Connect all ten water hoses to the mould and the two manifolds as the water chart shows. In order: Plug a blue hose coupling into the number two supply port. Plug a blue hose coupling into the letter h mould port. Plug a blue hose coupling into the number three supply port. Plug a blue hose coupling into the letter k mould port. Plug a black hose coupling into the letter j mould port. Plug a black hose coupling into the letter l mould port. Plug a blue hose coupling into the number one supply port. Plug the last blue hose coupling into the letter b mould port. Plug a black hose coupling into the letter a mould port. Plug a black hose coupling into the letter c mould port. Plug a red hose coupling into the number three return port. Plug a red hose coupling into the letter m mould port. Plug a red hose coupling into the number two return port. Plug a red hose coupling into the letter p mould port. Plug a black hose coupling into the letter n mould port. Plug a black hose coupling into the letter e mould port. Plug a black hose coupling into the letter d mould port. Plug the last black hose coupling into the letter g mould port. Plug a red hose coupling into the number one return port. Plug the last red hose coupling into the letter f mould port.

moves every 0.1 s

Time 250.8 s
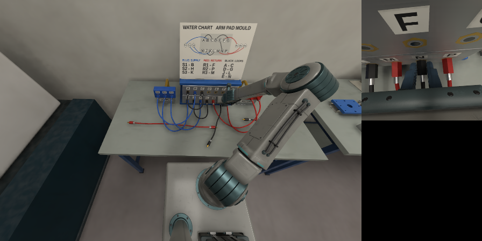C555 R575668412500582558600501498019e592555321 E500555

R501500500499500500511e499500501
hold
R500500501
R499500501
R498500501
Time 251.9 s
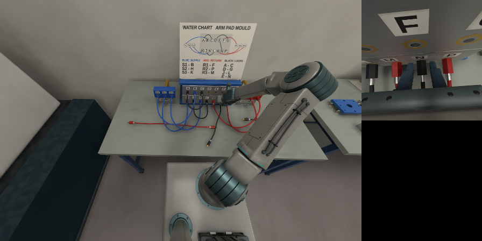C555 R575667412500582557600501498034e591554321 E500555

R499473480
R498468472500498500500
R494468467500493500500
R491473467500487500500
R489480472500483500500
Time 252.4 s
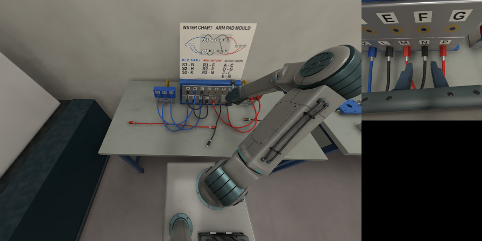C555 R573652398495582557600501508034e583537308 E500555

R489486476500481500500
R490490479500481500500
R491491481500481500500
R490493482500481500500e490491492
R490494482500481500500
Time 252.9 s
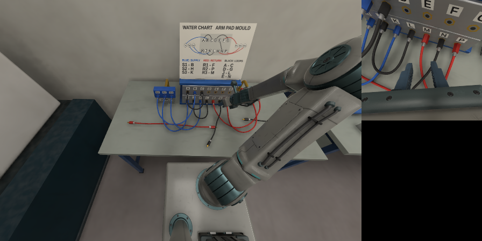C555 R568646387477582553591500540034e578531300 E500555

R490496482500481500500
R491497481499481500500
R491498481499481500500
R491500481500481500500
R493501481500481500500
